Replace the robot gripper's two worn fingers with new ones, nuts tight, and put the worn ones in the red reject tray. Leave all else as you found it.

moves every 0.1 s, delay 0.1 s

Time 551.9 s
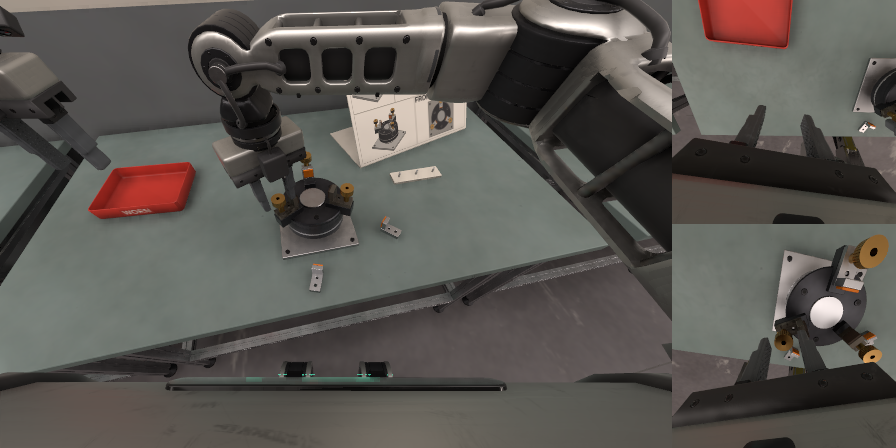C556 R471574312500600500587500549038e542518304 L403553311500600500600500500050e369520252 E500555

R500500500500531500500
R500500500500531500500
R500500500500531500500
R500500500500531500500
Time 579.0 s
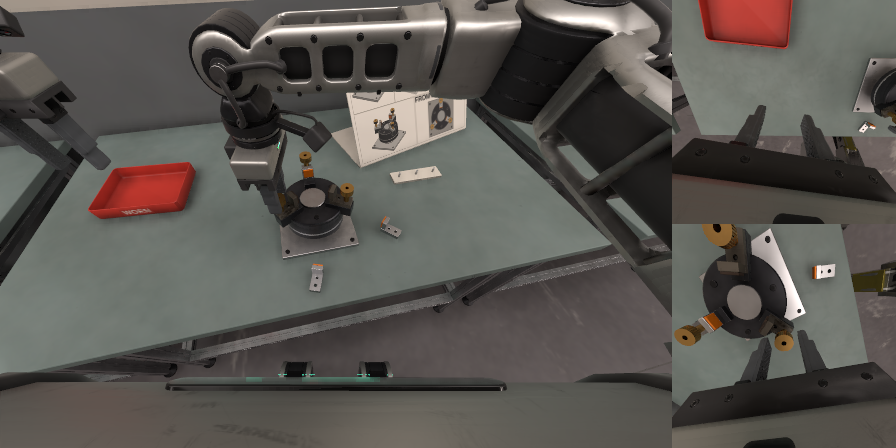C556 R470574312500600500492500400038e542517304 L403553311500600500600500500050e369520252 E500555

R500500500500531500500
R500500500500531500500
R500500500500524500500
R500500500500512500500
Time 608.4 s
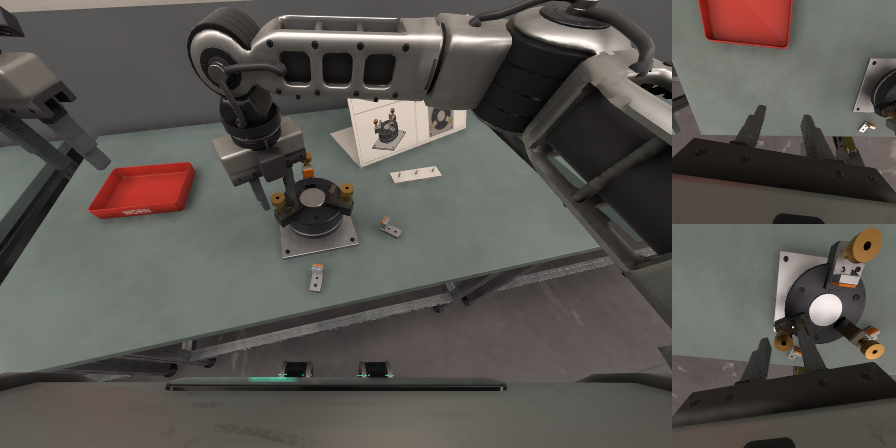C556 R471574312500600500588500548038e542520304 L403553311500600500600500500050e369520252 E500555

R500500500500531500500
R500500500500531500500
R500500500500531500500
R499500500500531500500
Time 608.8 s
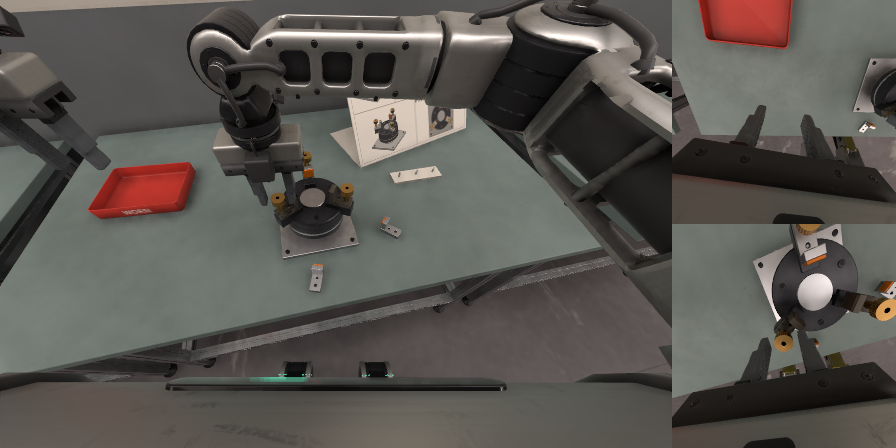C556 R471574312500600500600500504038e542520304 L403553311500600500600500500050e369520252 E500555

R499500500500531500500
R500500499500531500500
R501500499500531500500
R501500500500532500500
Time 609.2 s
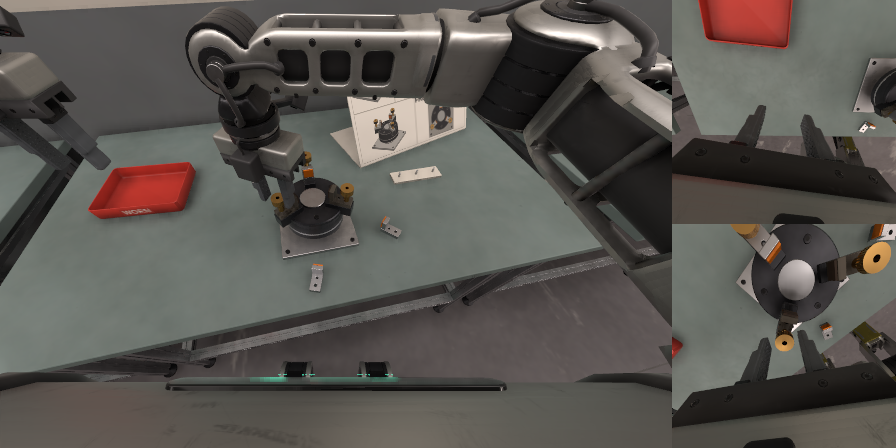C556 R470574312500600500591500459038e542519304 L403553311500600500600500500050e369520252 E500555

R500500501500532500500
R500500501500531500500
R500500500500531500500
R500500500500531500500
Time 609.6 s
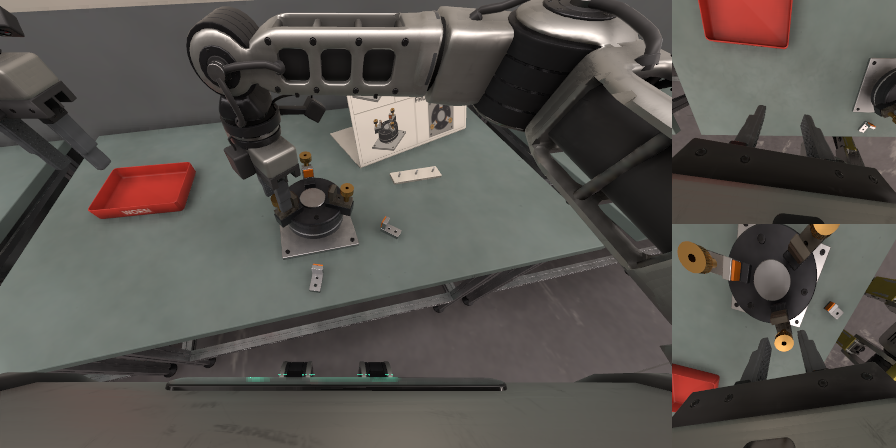C556 R470574312500600500558500418038e542519304 L403553311500600500600500500050e369520252 E500555

R500500500500531500500
R500500500500531500500
R500500499500531500500
R500500499500531500500
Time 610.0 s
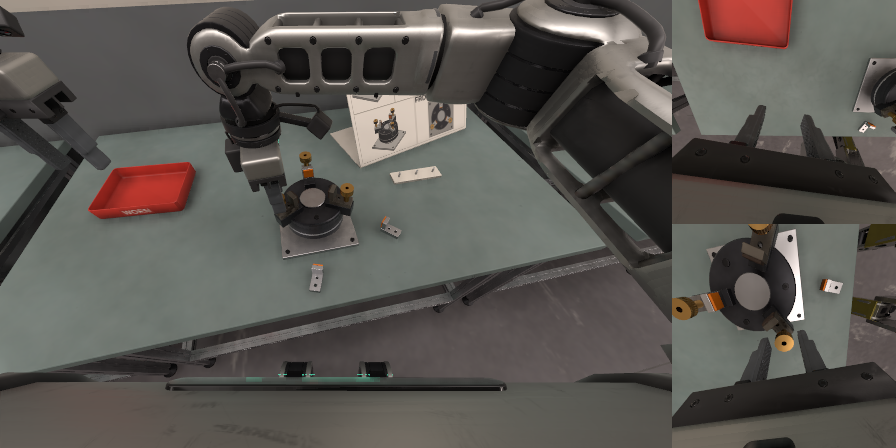C556 R470574312500600500521500402038e542518304 L403553311500600500600500500050e369520252 E500555

R500500500500531500500
R500500500500531500500
R500500500500531500500
R500500500500531500500
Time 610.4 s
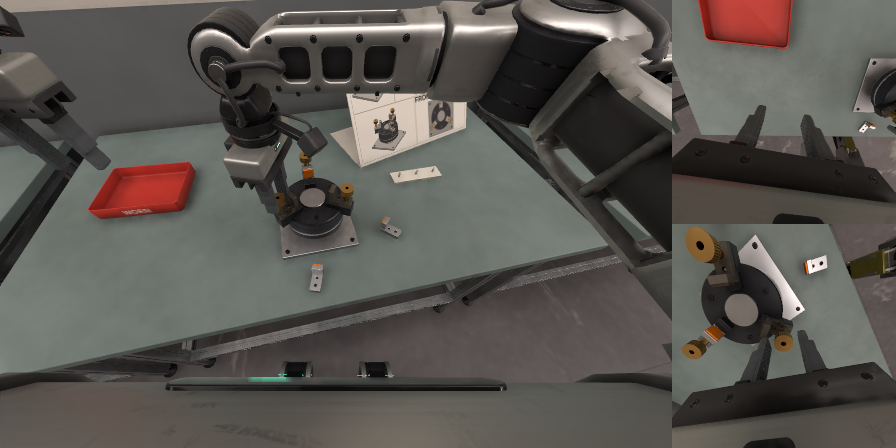C556 R470574312500600499469499405038e542517304 L403553311500600500600500500050e369520252 E500555

R500500500500524500500
R500500500500512500500
hold
hold
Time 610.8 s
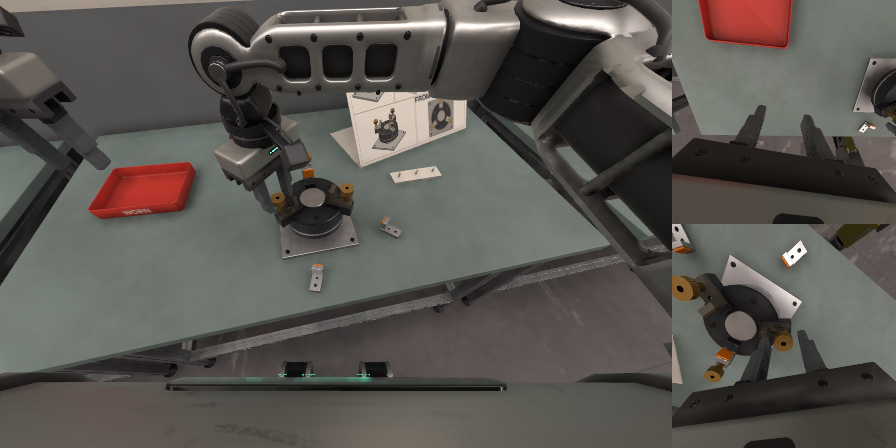C556 R470574312500600499444499417038e542517304 L403553311500600500600500500050e369520252 E500555

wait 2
R500500501
hold
R500500500
hold
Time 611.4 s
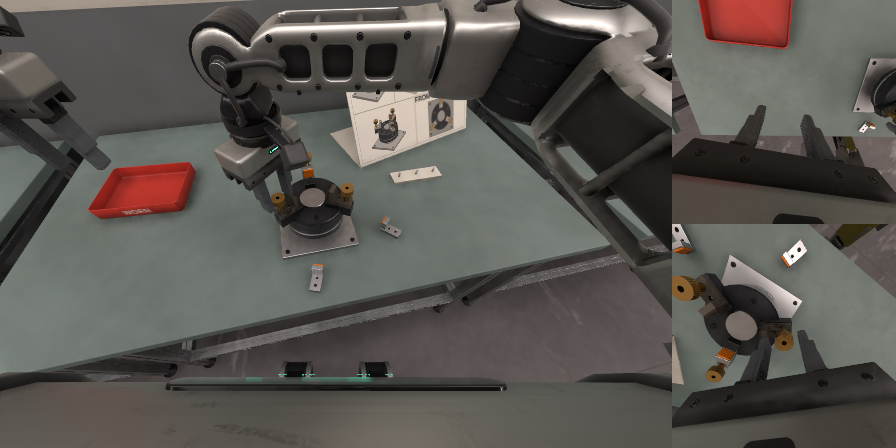C556 R470574312500600499444499417038e542517304 L403553311500600500600500500050e369520252 E500555

hold
R500500500500500500496
hold
R500500500500500500496
hold
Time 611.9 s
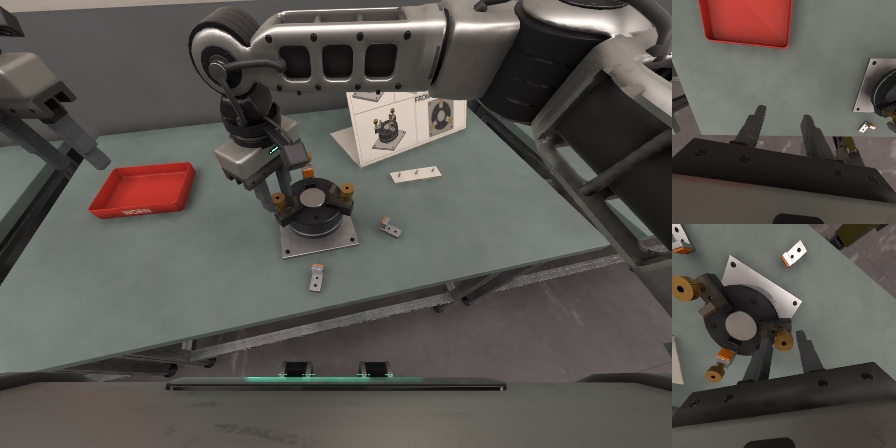C556 R470574312500600499444499417030e542517304 L403553311500600500600500500050e369520252 E500555

R500500500500500500496
hold
R500500500500500500496
hold
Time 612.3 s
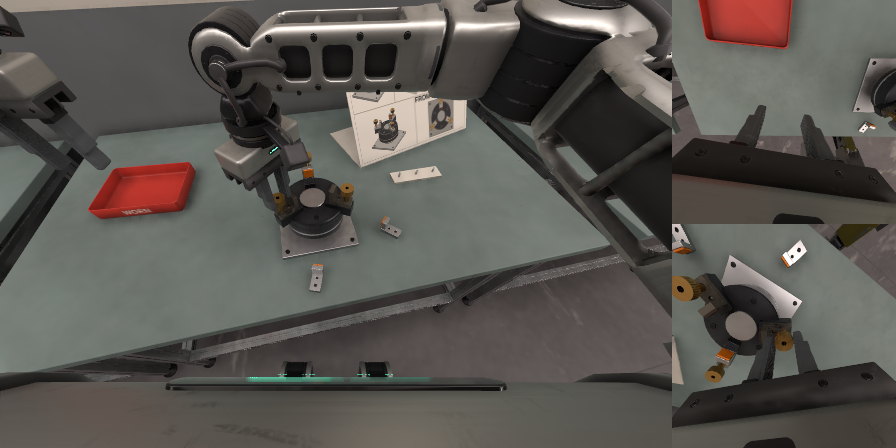C556 R470574312500600499444499417024e542517304 L403553311500600500600500500050e369520252 E500555

R500500500500500500496
hold
R500500500500500500496
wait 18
R500500500500491500500
R500500500500475500500
R500500500500464500500
R500500500500460500500
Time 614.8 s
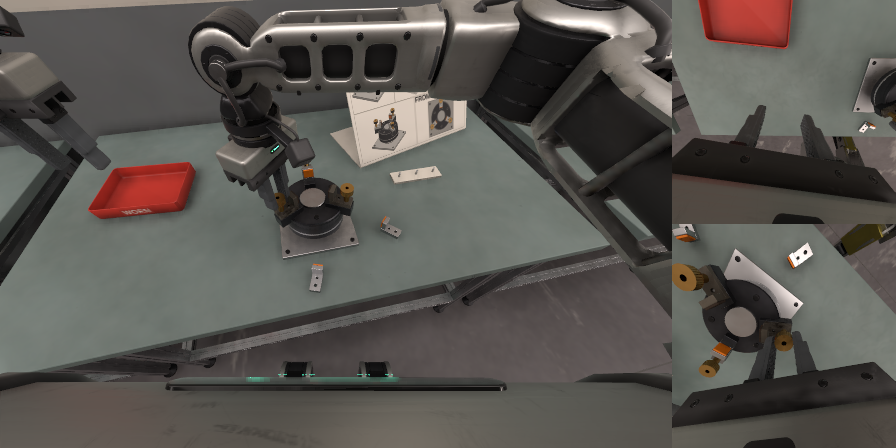C556 R470574312500600499459499409024e542517304 L403553311500600500600500500050e369520252 E500555

R500500500500460500500
R500500500500460500500
R500500500500460500500
R500500500500460500500
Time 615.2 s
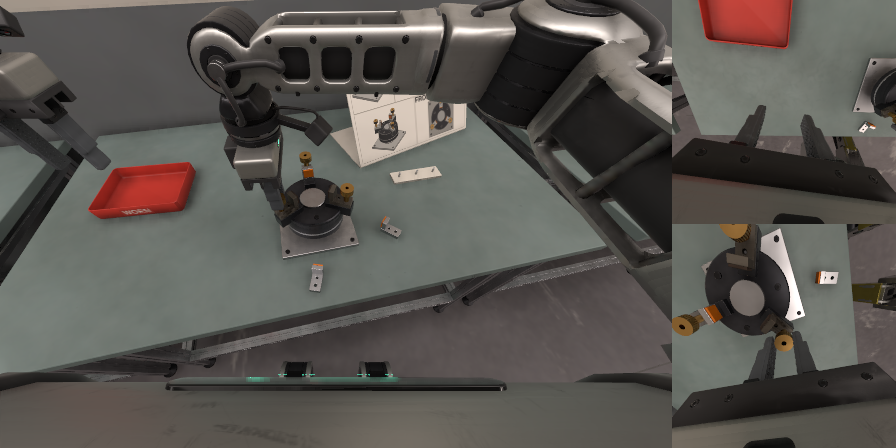C556 R470574312500600499517499401024e542518304 L403553311500600500600500500050e369520252 E500555

R500500500500460500500
R500500500500459500500
R500500500500459500500
R500500500500460500500
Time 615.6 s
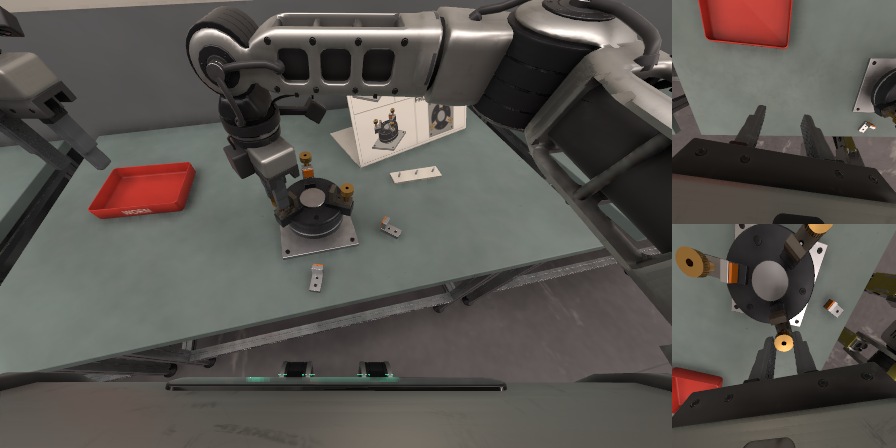C556 R470574312501600500569499428024e542519304 L403553311500600500600500500050e369520252 E500555

R500500500500460500500
R500500500500460500500
R500500500500460500500
R500500500500460500500
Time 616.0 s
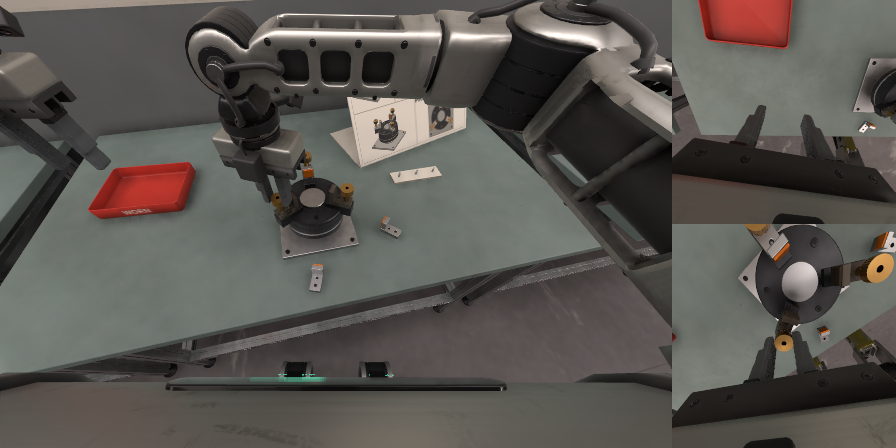C556 R471574312501600500599499487024e542520304 L403553311500600500600500500050e369520252 E500555

R500500500500460500500
R500500500499460500500
R500500500499460500500
R500500500500459501500
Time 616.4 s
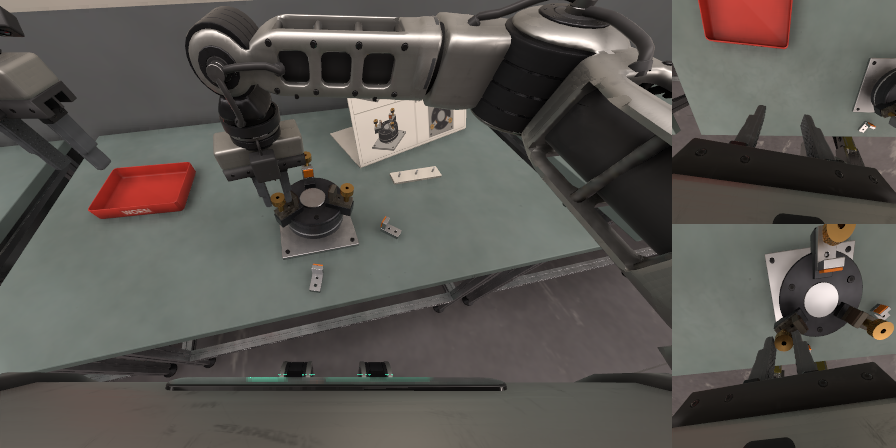C556 R470574312500600500593500538024e542520304 L403553311500600500600500500050e369520252 E500555

R500500500500459501500
R500500500500469500500
R500500500500485500500
hold
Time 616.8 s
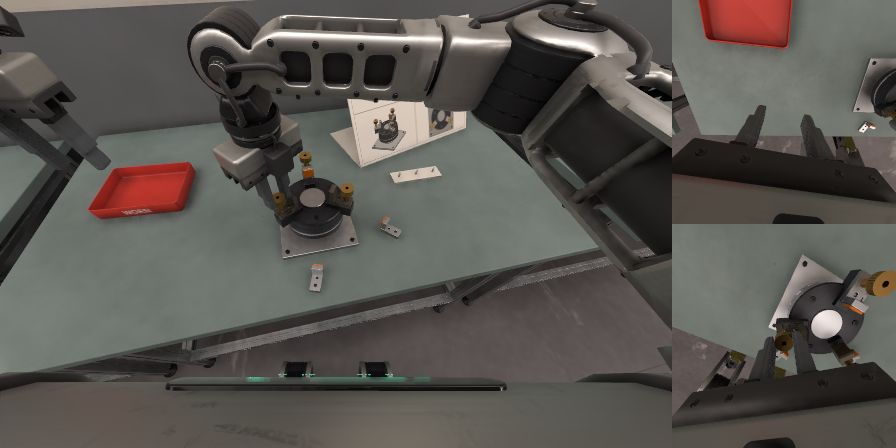C556 R470574312500600500559500581024e542521304 L403553311500600500600500500050e369520252 E500555

hold
hold
hold
R500499500
hold
R500498500
hold
R500500500
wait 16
R500500500500500500515
R500500500500500500514
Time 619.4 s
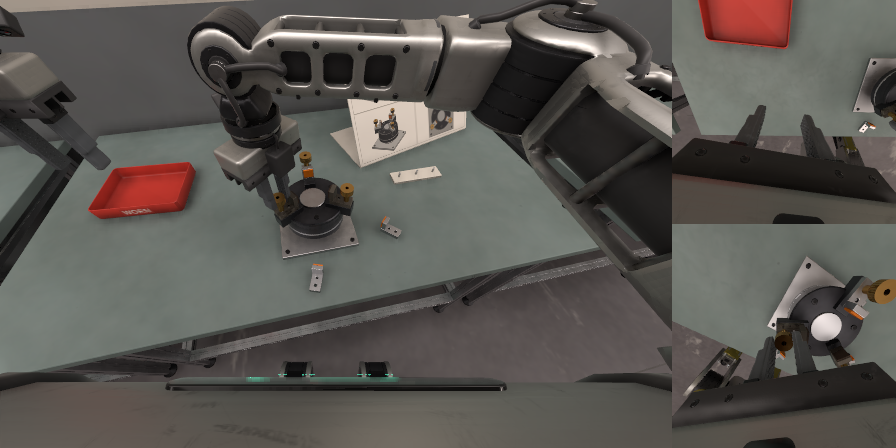C556 R470574312500600500556500583024e542521304 L403553311500600500600500500050e369520252 E500555

hold
hold
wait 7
R500500500500505500500
R500500500500517500500
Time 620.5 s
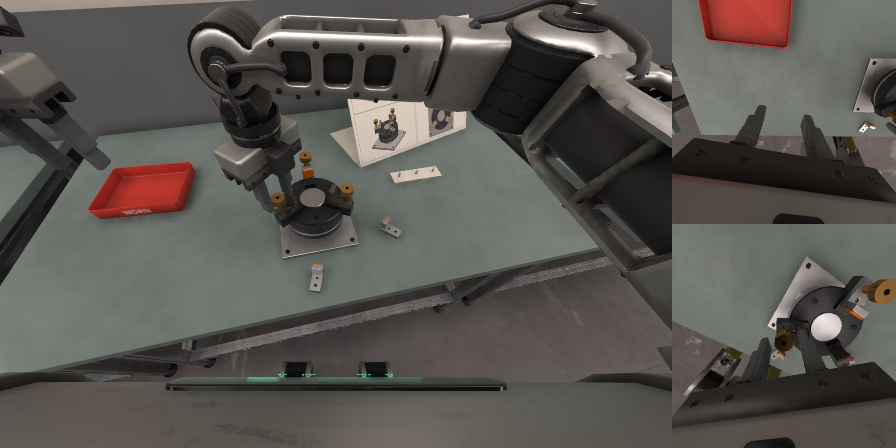C556 R470574312500600500556500583038e542521304 L403553311500600500600500500050e369520252 E500555

R500500500500527500500
R500500500500530500500
R500500500500531500500
R500500500500531500500
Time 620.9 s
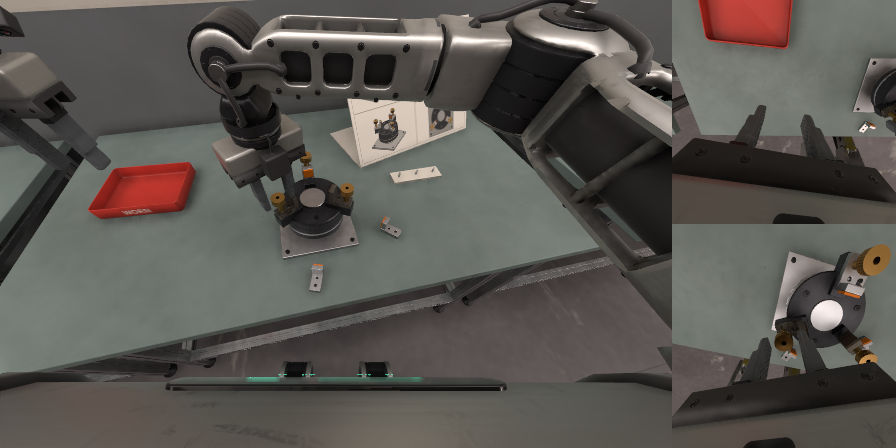C556 R471574312500600500580500560038e542520304 L403553311500600500600500500050e369520252 E500555

R500500500500531500500
R500500500500531500500
R500500500500531500500
R500500500500531500500
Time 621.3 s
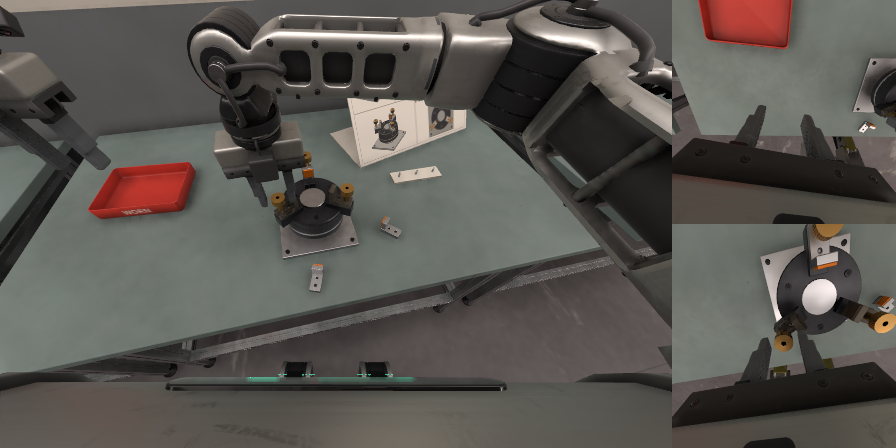C556 R471574312500600500599500517038e542520304 L403553311500600500600500500050e369520252 E500555

R500500500500531500500
R499500500500531500500
R499500500500531500500
R500500499500531500500
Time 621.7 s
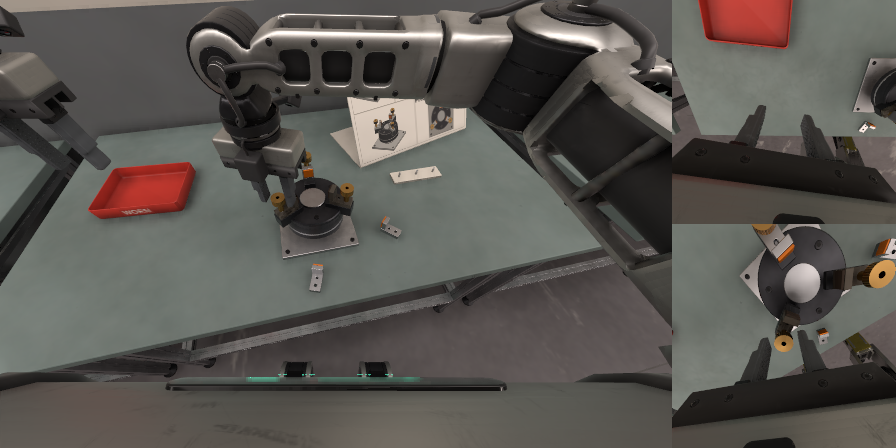C556 R470574312500600500596500471038e542520304 L403553311500600500600500500050e369520252 E500555

R501500499500531500500
R501500500500531500500
R500500501500531500500
R500500501500532500500
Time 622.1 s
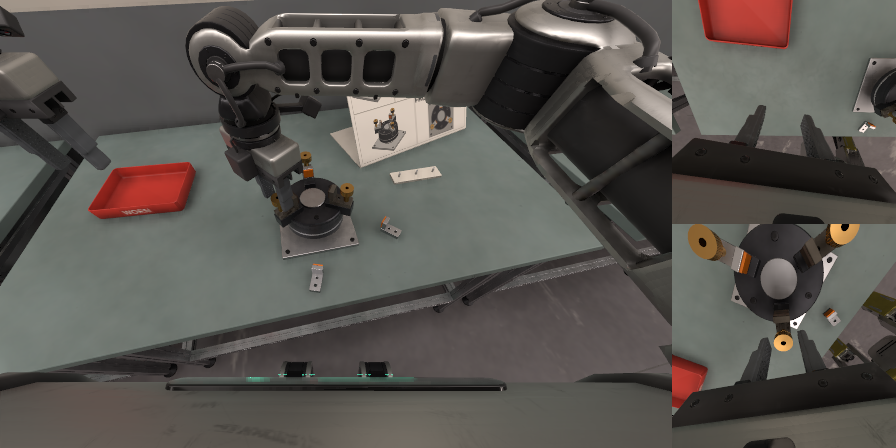C556 R471574312500600500573500431038e542519304 L403553311500600500600500500050e369520252 E500555

R500500500500531500500
R500500500500531500500
R500500500500531500500
R500500500500531500500
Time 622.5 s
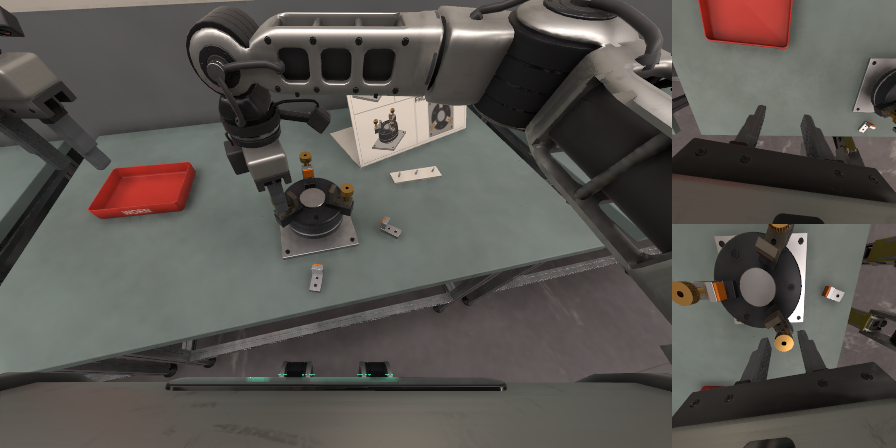C556 R470574312500600500534500406038e542519304 L403553311500600500600500500050e369520252 E500555

R500500500500531500500
R500500500500531500500
R500500499500531500500
R500500499500531500500
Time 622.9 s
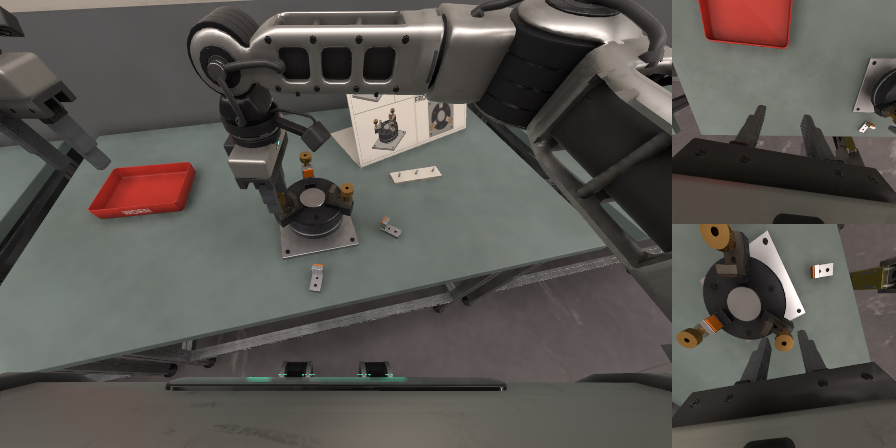C556 R470574312500600500488500401038e542518304 L403553311500600500600500500050e369520252 E500555

R500500500500531500500
R500500500500527500500
R500500500500515500500
hold
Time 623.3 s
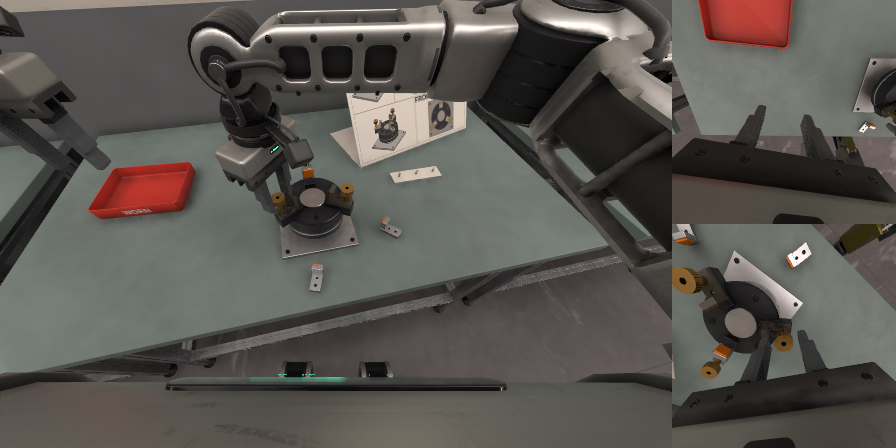C556 R470574312500600499447500415038e542517304 L403553311500600500600500500050e369520252 E500555

hold
hold
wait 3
R500500500500500500496
hold
